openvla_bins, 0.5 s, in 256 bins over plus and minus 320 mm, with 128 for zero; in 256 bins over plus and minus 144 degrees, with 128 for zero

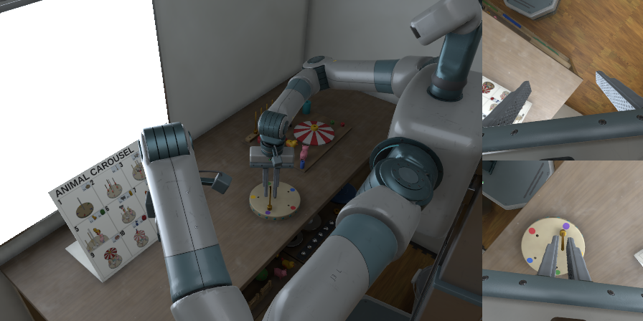R 93 99 1390, 1 77 63, -100 -2 4, 16. L -112 180 828, 1 77 64, 6 63 -77, 128. Base. Camera 1818, -1 -77 -63

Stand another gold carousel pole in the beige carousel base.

118 96 117 128 128 128 32 128 128 128 128 128 128 255 128 128 128
